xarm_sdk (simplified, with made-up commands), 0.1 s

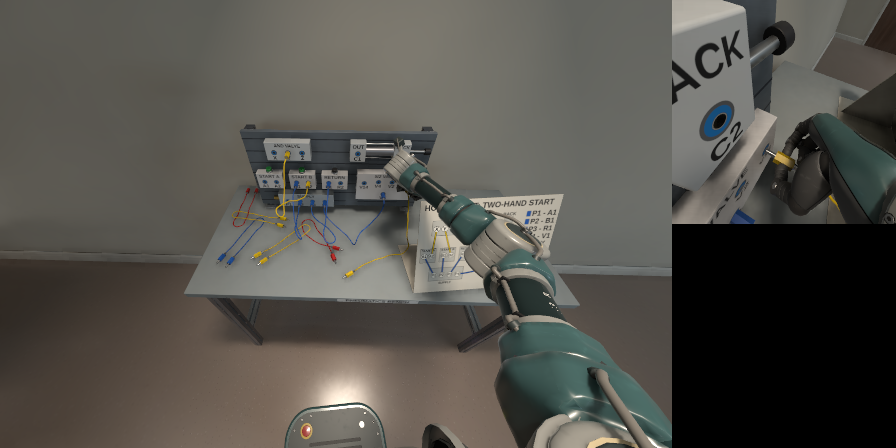R 745 -320 918, 45 9 -89, 1 -100 -9, 3, tips 19 33 106, 19 58 108, 7 45 63, -10 43 56, -22 42 51. Base. Head -5 48. Camera 134 -11 1450, 67 -6 -74, -9 -100 0
arm.set_servo_cartesian([745.3, -320.1, 918.0, -174.1, -26.5, -1.9])
arm.set_gripper_position(28)
arm.move_thumb(18.8, 33.3, 106.4)
arm.move_index(18.8, 57.8, 107.5)
arm.move_middle(6.7, 45.0, 62.6)
arm.move_ring(-10.0, 42.6, 55.9)
arm.move_little(-21.8, 41.6, 50.9)
base.move(0.0, 0.0, 0.0)
head.move(-4.9, 47.9)

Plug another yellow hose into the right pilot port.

arm.set_servo_cartesian([747.8, -320.8, 918.0, -174.1, -26.6, -2.0])
arm.set_gripper_position(0)
arm.move_thumb(19.5, 38.8, 104.2)
arm.move_index(19.5, 53.3, 105.3)
arm.move_middle(6.7, 44.8, 63.1)
arm.move_ring(-10.3, 42.1, 56.2)
arm.move_little(-21.1, 40.8, 51.6)
head.move(-5.1, 47.9)
